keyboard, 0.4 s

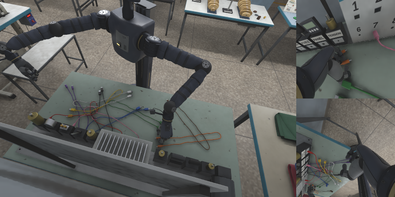R -681 709 621, 84 34 -41, -31 94 15, 10, tips 18 29 107, 18 65 108, 6 43 74, -10 41 66, -22 40 59. L 110 860 301, -26 97 -3, -14 -1 99, 10, tips 17 -29 107, 18 -65 108, 6 -43 75, -10 -40 66, -22 -39 60. Base. Camera 862, 4 82 57, 100 -5 0

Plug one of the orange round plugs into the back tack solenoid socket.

L> d1 f2 s3 k1 e4
